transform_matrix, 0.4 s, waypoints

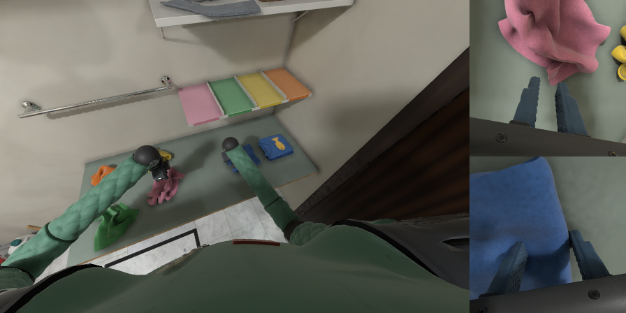R 677 -74 777, 19 -5 -98, -22 97 -9, 52. L 555 276 911, 17 4 -98, 96 22 18, 20. Base. Head -9 54. Camera 131 -7 1603, 57 -9 -82, -15 -99 0
right matrix: -0.957 -0.218 0.191 0.677 -0.232 0.971 -0.051 -0.074 -0.174 -0.093 -0.980 0.777; gripper: 0.052
left matrix: -0.226 0.959 0.171 0.555 0.974 0.222 0.039 0.276 -0.001 0.176 -0.984 0.911; gripper: 0.020
base: 0.000 0.000 0.000
head: -0.151 0.949

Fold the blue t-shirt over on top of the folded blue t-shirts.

right matrix: -0.957 -0.219 0.189 0.677 -0.231 0.972 -0.043 -0.075 -0.175 -0.084 -0.981 0.773; gripper: 0.041
head: -0.152 0.947
